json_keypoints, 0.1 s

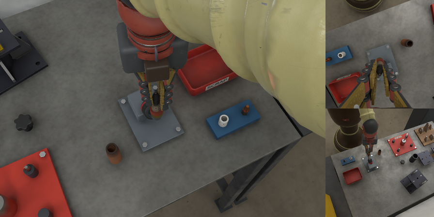R 656 184 169, 0 0 -100, -3 100 0, 12. Camera 366 206 714, 43 -5 -90, -14 -99 -1
{"arm": {"points": [656.2, 184.1, 289.1, 656.2, 168.2, 169.0, 655.4, 200.4, 169.1]}}

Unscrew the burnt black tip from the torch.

{"arm": {"points": [656.0, 183.4, 290.2, 656.2, 162.1, 170.2, 655.2, 205.2, 170.2]}}
